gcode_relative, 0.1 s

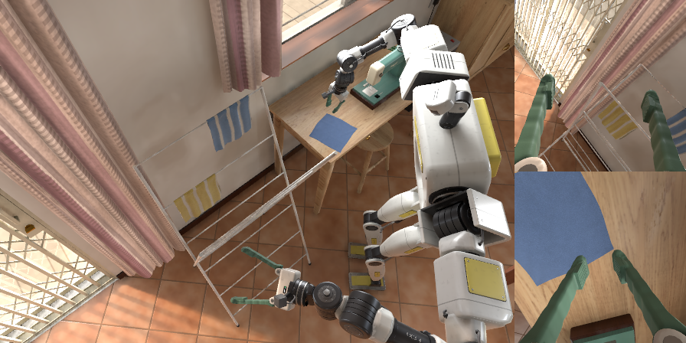R 340 -594 869, 10 -10 -99, 70 -70 14, 36. L 663 498 1385, 93 -25 -26, -13 -90 41, 124. Camera 554 772 2408, 8 -51 -85, -99 -10 -4

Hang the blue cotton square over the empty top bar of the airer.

T1 G91 G1 X1.0 Y-3.2 Z-10.8 A0.8 B0.6 C0.0 S35.5
